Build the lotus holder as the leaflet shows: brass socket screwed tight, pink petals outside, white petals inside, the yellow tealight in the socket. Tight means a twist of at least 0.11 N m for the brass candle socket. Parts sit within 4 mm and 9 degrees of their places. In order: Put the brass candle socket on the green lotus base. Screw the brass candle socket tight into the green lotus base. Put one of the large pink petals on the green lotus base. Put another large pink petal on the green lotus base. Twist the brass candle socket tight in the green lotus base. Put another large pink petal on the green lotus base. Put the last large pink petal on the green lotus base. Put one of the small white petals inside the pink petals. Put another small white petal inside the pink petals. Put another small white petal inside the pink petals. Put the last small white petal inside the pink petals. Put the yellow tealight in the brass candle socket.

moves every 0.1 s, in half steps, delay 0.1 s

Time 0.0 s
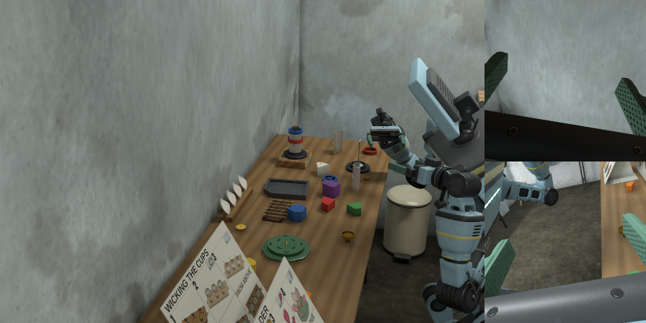C524 R632713760488508401401503512110e685770816 L616683651446507584417480448110e644753585

hold
R500496500 L500494500e532482459
R500486500e503484503 L500484500e584444401
R502472499e504470505 L503472497e595420397
R504458499501500502500e502458508 L504458499501500502500e560424441
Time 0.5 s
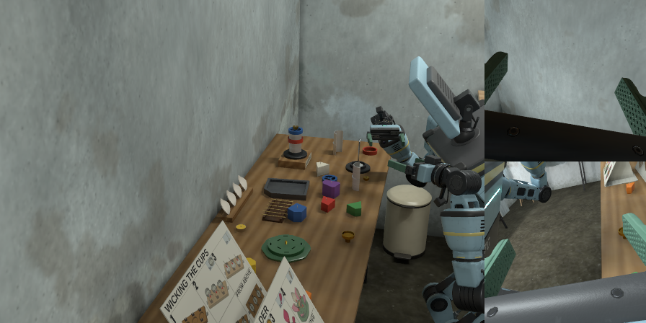C524 R632709760488508401401502512110e685767817 L617678651446507584417480448110e657743569

R500448500e499450511 L502448501e526432474
R498450501e498450509 L500448500e511442488
R500456500e501456502 L500454500e509452495
R502456499e502456499 L502456499e512452497
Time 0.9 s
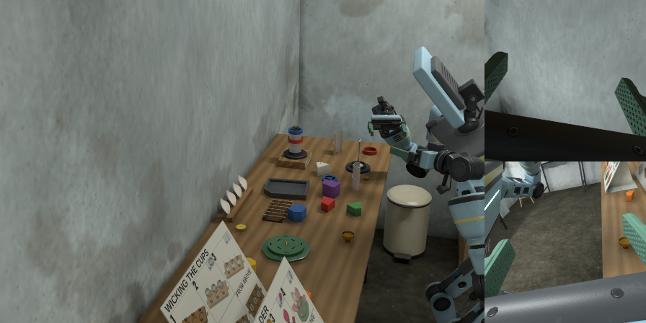C524 R632699760488508401401502512110e685756818 L617669652446507584417479448110e661729566

R500454500e502454499 L502456499e513452496
R501454502e502452501 L500454500501500502500e513450496
R501456502e504454501 L500456500e512452499
R500460500501500502500e506456498 L500460500e513456501
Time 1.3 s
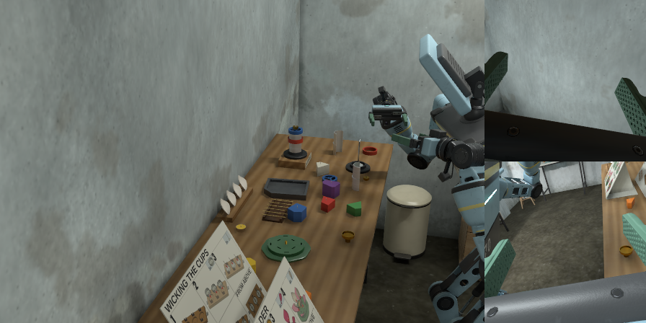C524 R632689760488508401401502512110e685746819 L617659652446506584417479448110e664719565

R500460500e507456496 L502460499e515454500
R500460500e508456498 L500458500e516452499
R500460500e510454497 L500460500e516452499
R498466501499500498500e513456496 L498468499e521458502
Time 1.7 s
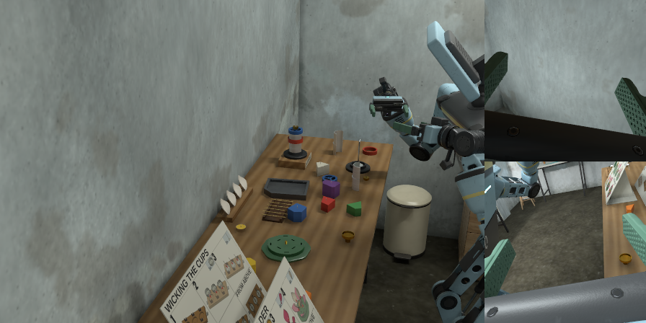C524 R632680760488508401401501512110e686736818 L617650652446506584417479448110e667709565

R498478499e519462493 L496480499499500498500e528468502
R496494499499500498500e517478495 L494496500499500496500e521480500
R498504501 L494506500e510494497
hold
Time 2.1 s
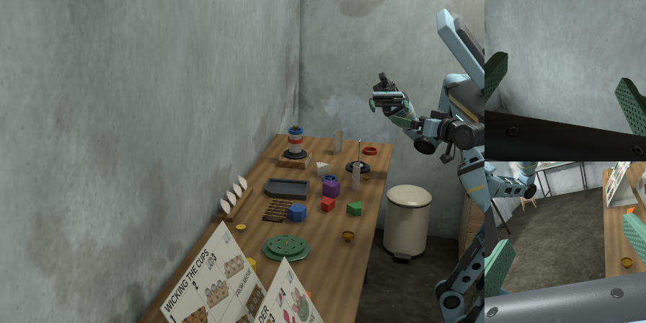C524 R632679760489507401401503511110e690731817 L616649652446508584417480449110e671704565

R500496500
hold
hold
E512503
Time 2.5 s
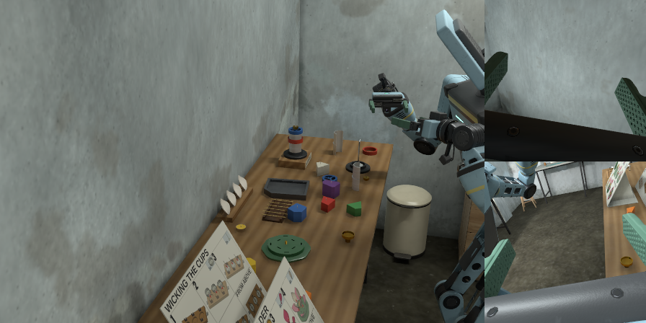C524 R632678760489507401401502512110e689731817 L616648651446507584417480448110e671704565

E535510
E559517
E568519
E554515
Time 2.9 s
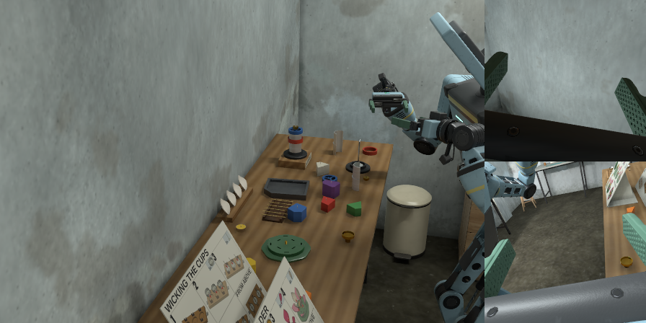C524 R632678760489507401401502512110e689731817 L616648651446507584417480448110e671704565

hold
hold
hold
hold
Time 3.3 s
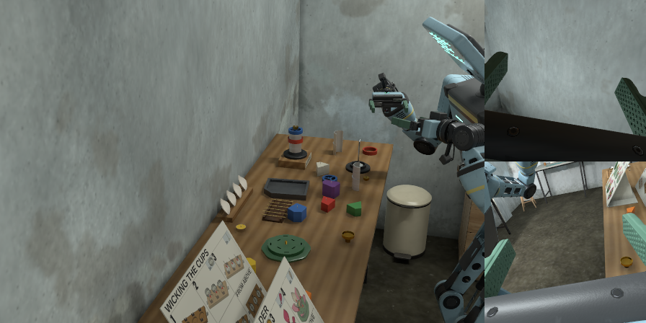C524 R632678760489507401401502512110e689731817 L616648651446507584417480448110e671704565

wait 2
R502500512502506498500 L494510510496500496460
R503504528504512496500 L486526522490498492500
R505508554508520492500 L471548539480498486500
R506510578510530490500 L459570555470500479500
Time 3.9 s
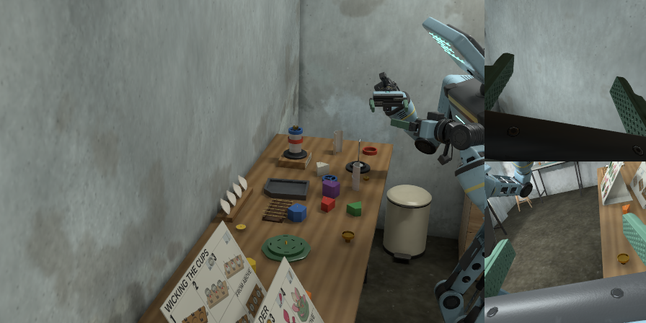C524 R632679764483510402402504518110e694730819 L614652655446514583416481449084e667701565

R508514602512540488500 L451586567463500475500
R509518618514546486500 L448598571459500473500
R509518626516550486500 L451606567457498471500
R509518628518550486500 L453610563457498469500
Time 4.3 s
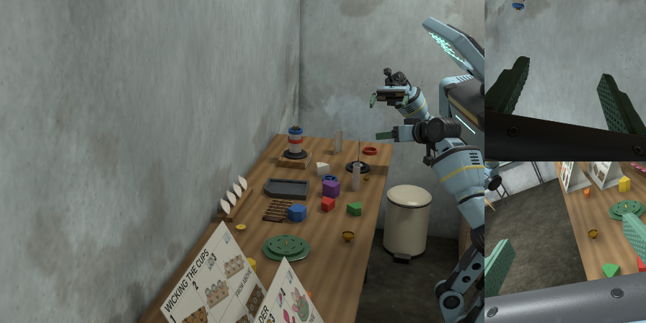C524 R634682787455522414413510548110e707728821 L603671669452546575413483455070e650696576

R511518630518550484500 L457616557457498469500
R513518632516550484500 L463620551457498471500
R513518632516550484500 L467622543457498471500
R513518632516550484500 L471622539457498473500
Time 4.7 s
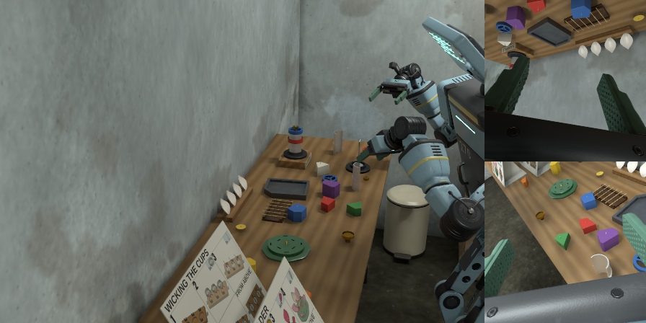C524 R637686816430538440438510578110e715725823 L594697681465577554410489458070e636695592

R515518634516552484500 L471622537457498473500
R515518632516550486500 L471622537457498471500
R513516618516544486500 L471620537457498471500
R512514600514538488500 L473620535459498473500
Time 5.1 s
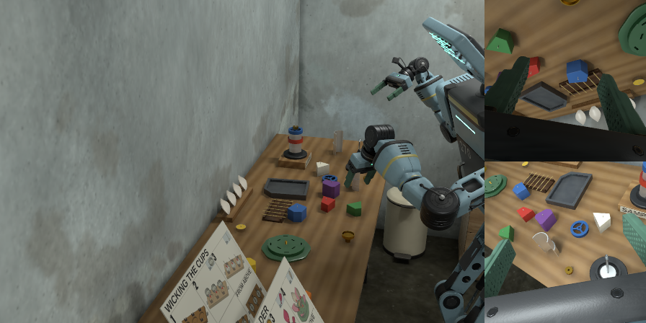C524 R641690847419554477475504597110e720720826 L587727690486597521408496460070e628696612

R508510570510526492500 L477610530464498477500
R505506542506516496500 L481598524472500481500
R502502518502508498500 L490572514484500490500
L498546506
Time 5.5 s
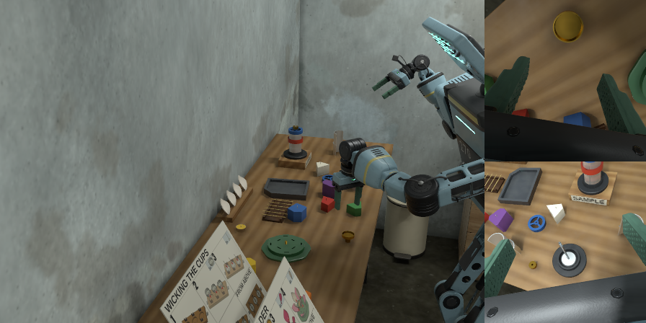C524 R643692858419557490488500599110e722718827 L584747695500600500408500460070e625698630

R500500500 L500520500
hold
hold
hold
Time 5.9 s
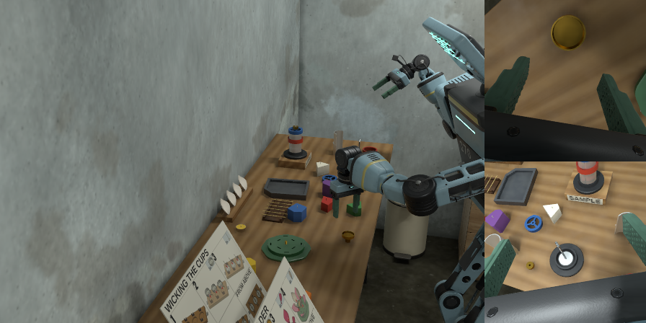C524 R642692858419558491489500599110e722718827 L584751695500600500408500460070e626699631

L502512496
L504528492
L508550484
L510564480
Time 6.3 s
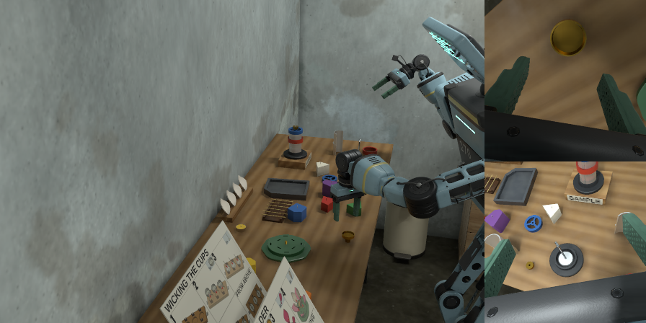C524 R642692858419558491489500599110e722718827 L585756694500600500408500460070e627702629

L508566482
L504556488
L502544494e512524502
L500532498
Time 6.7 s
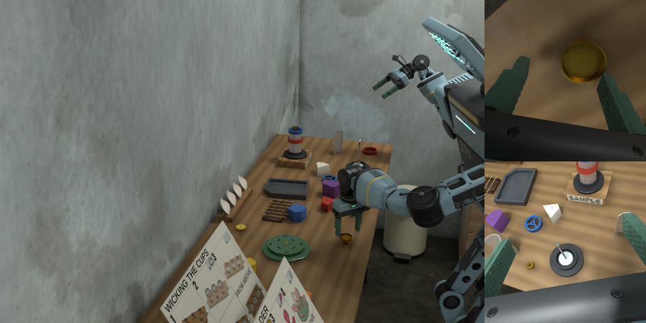C524 R642692858419558491489500599110e722718827 L586769691500600500408500460070e630708627

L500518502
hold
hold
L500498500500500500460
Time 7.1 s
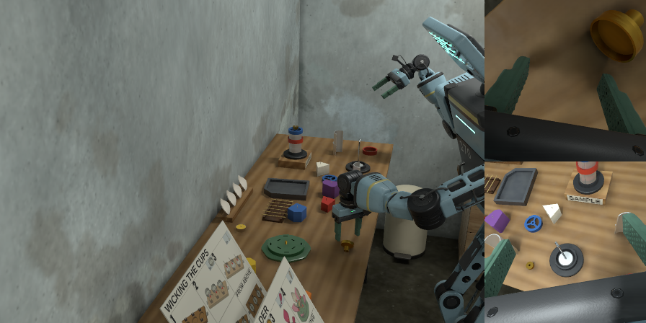C524 R642692858419558491489500599110e722718827 L586771691500600500408500460070e630709628

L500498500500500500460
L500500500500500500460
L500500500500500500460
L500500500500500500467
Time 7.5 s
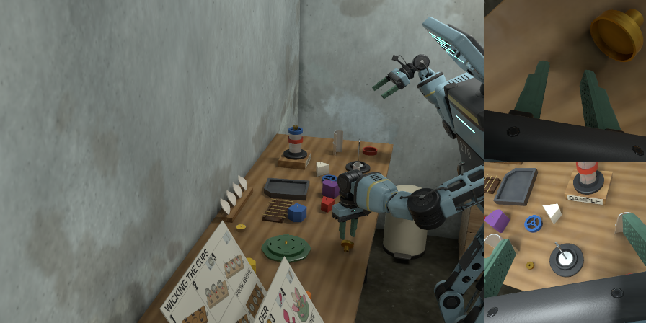C524 R642692858419558490489500599110e722718827 L586771691500600500408500460018e630709628

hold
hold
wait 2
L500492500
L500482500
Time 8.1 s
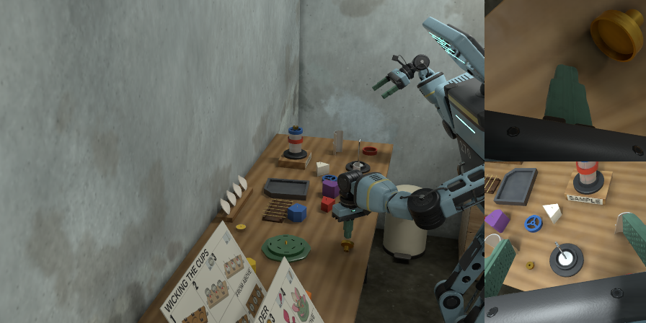C524 R642692858419558490489500599110e722718827 L586771691500600500408500460000e630709628

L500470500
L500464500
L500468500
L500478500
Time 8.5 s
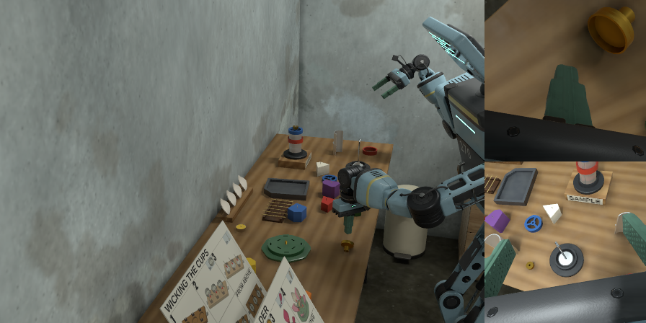C524 R642692858419558490489500599110e722718827 L586764691500600500408500460000e629706626

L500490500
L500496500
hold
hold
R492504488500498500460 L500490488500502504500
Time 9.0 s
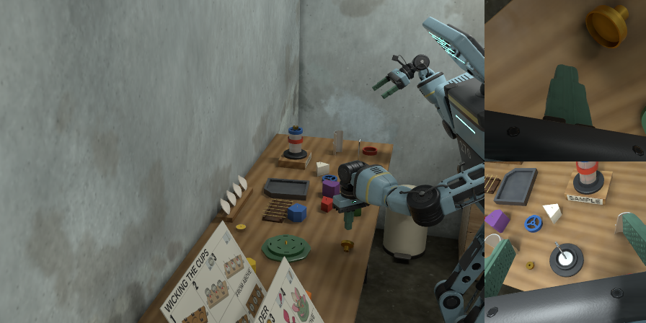C524 R642692858419558490489500599110e722718827 L586762691500600500408500460000e629706626

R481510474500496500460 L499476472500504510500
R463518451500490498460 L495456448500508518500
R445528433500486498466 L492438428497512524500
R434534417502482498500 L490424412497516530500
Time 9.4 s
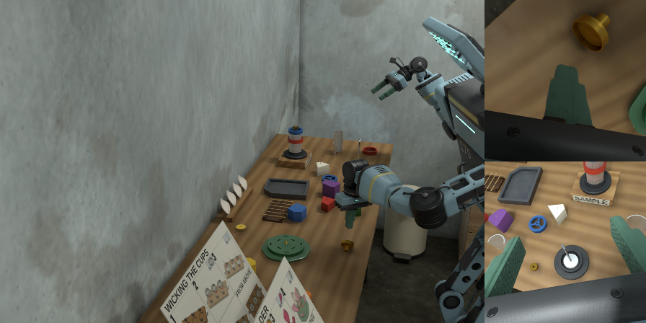C524 R636695850420558486483500599073e721720826 L585755683490599500407490464000e630702613

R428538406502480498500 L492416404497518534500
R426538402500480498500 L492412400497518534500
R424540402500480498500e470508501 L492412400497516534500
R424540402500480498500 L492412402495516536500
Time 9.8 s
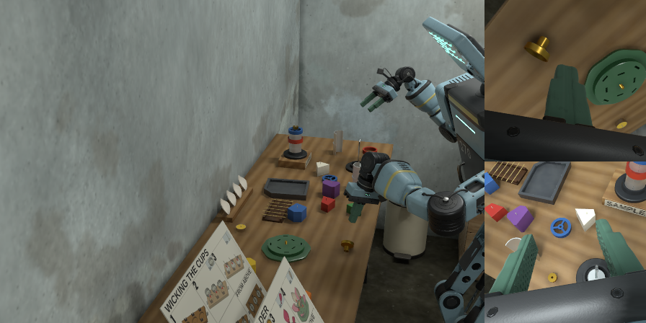C524 R621703830424560475469500595060e716721825 L583737662465594501409466477000e638693589

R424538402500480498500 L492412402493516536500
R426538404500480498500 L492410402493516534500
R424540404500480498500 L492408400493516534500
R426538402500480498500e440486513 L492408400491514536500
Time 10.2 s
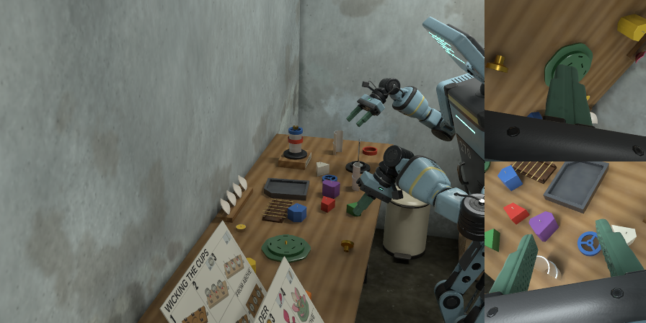C524 R604712809429561464455500589060e706719829 L581717640441581504419442490000e653685570

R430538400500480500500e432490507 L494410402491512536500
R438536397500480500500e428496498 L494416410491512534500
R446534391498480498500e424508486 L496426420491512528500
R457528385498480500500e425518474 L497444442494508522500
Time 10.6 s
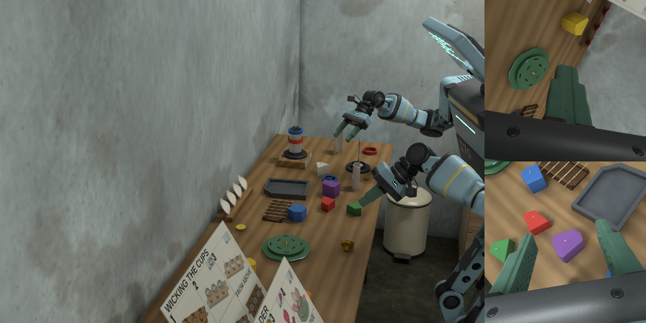C524 R590720786436562454442501581060e691718828 L580698620423564506436423501000e672677557

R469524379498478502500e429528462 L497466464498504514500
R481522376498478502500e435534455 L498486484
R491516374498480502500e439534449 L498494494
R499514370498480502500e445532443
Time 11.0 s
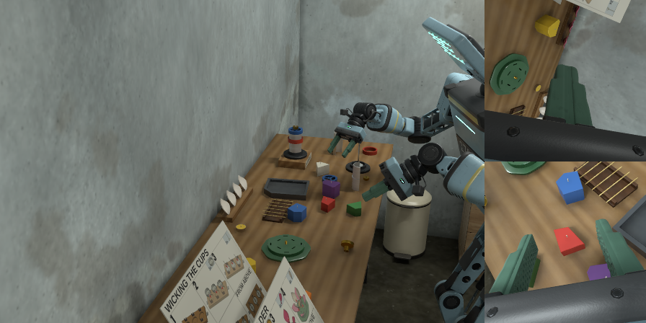C524 R584725759444561443429501571060e676725819 L579692613418557507443418505000e677676555

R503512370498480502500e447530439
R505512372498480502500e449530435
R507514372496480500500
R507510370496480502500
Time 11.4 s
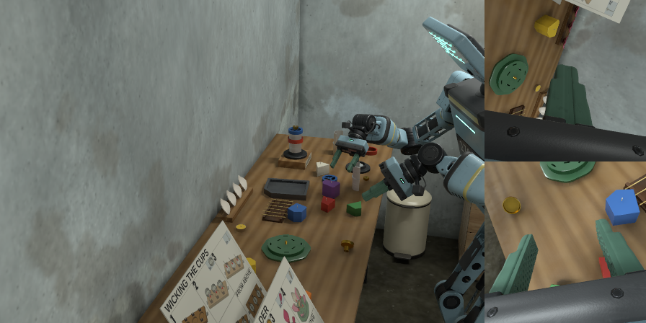C524 R585728731453559434419501559060e665731805 L579692613418557507443418504000e677676555

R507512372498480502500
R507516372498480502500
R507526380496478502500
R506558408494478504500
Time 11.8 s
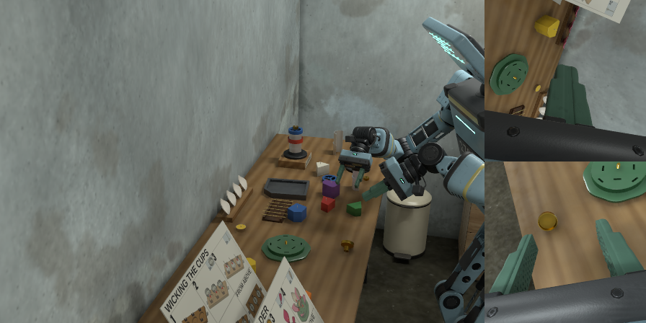C524 R586731703463557427411501546060e656735789 L579692613418557507443418504000e677676555

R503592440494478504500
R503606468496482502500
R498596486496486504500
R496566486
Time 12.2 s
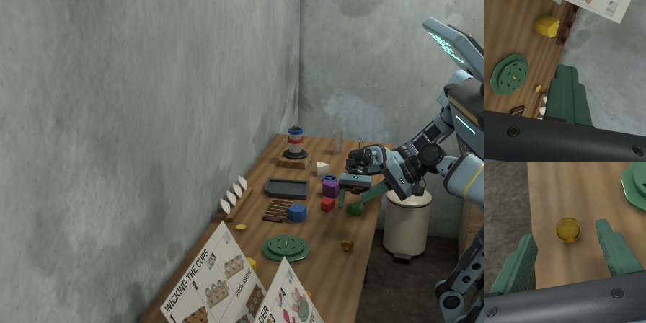C524 R587749690474554420405500531060e659739783 L579692613418557507443418504000e677676555

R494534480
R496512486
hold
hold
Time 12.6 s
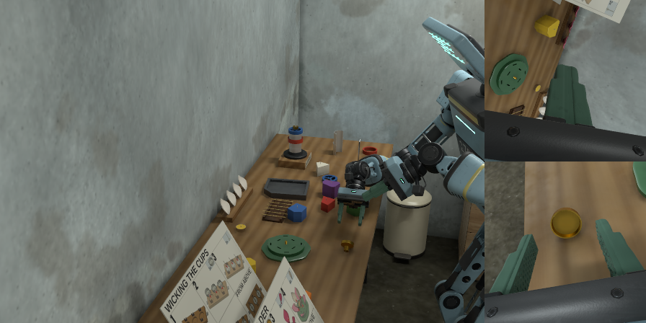C524 R586756687475553419404500529060e659740781 L579692613418557507443418504000e677676555

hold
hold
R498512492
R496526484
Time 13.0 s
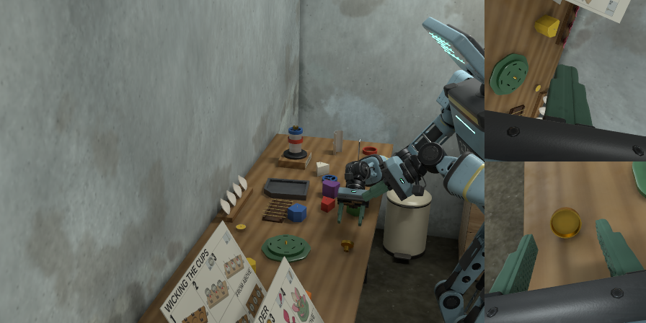C524 R586756687475553419404500530060e659740780 L579692613418557507443418504000e677676555

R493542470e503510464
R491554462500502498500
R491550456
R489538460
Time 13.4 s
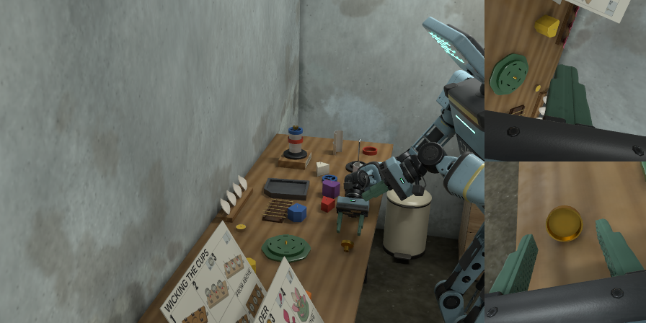C524 R585766680475553419405501530060e659742772 L579692613418557507443418504000e677676555

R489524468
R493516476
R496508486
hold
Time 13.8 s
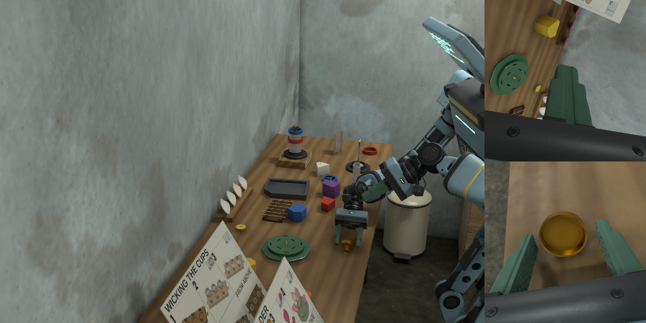C524 R583771673475553419405500530060e657741766 L579692613418557507443418504000e677676555

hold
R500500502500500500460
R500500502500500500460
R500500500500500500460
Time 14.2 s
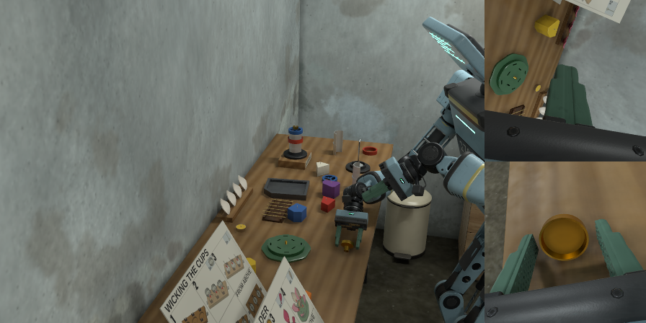C524 R583771673475553419405500530045e657741766 L579692613418557507443418504000e677676555

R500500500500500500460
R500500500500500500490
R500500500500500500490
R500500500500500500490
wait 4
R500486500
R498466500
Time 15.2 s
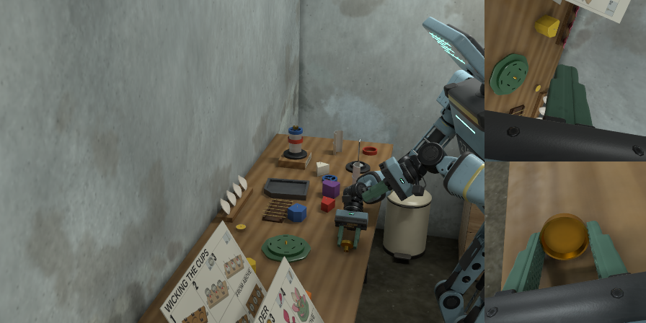C524 R583769673475553419405500530044e657741767 L579692613418557507443418504000e677676555

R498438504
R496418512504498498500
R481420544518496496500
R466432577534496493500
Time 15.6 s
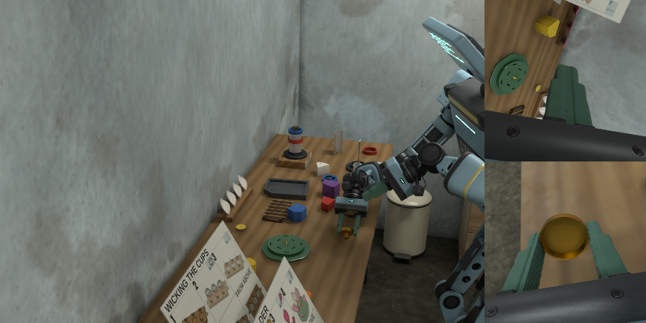C524 R581755678476558422404499529044e651737771 L579692613418557507443418504000e677676555

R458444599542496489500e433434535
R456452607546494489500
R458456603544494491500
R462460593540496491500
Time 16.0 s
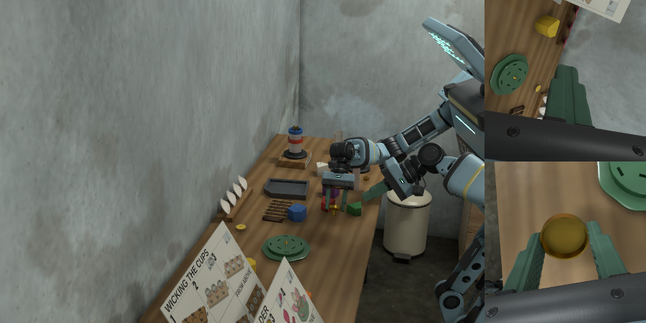C524 R571744700483581445403497526044e638721778 L579692613418557507443418504000e677676555

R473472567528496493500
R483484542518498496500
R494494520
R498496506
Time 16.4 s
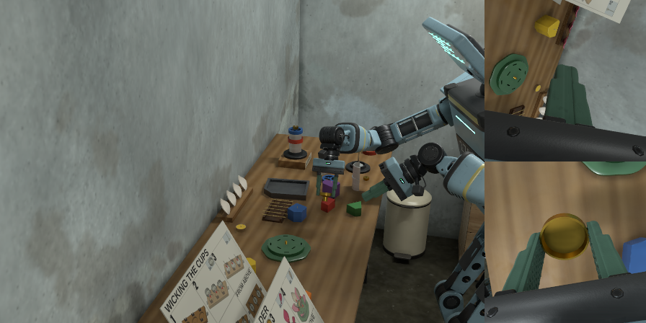C524 R567740710486589457403497524044e633713780 L579692613418557507443418504000e677676555

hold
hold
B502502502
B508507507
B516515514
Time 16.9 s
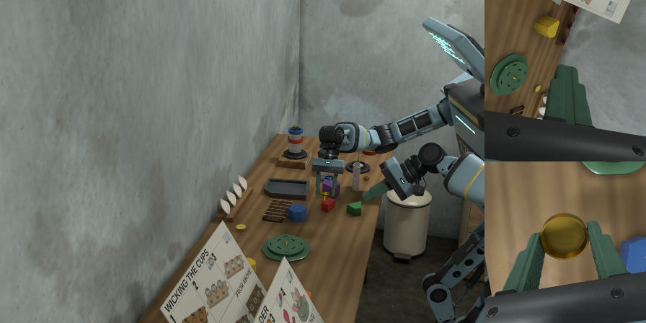C524 R566739707486589457403496523044e631714778 L579691610418557505443418504000e677676554

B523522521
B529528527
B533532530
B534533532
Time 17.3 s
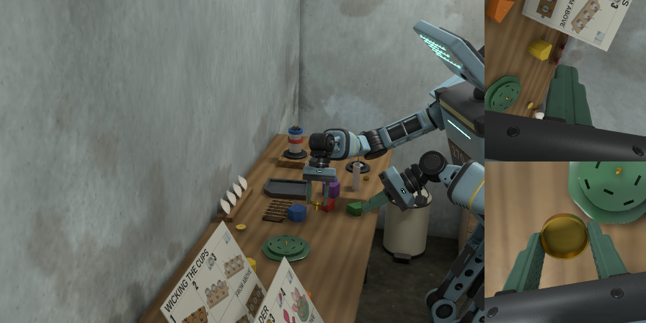C524 R554740685490589456401497516044e613714760 L574692589418557500443418500000e677676540

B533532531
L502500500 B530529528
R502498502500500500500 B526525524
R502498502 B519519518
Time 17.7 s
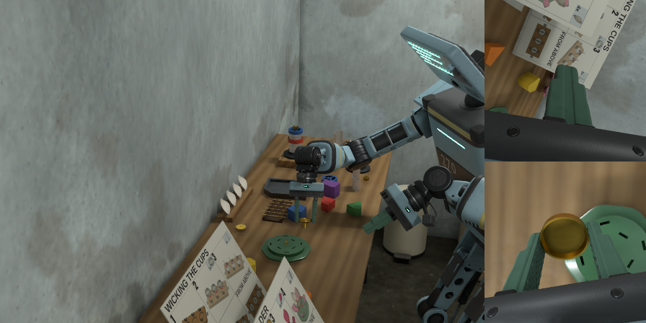C524 R543740658494590456400497507044e595713738 L571692564418557493443418495000e678676524

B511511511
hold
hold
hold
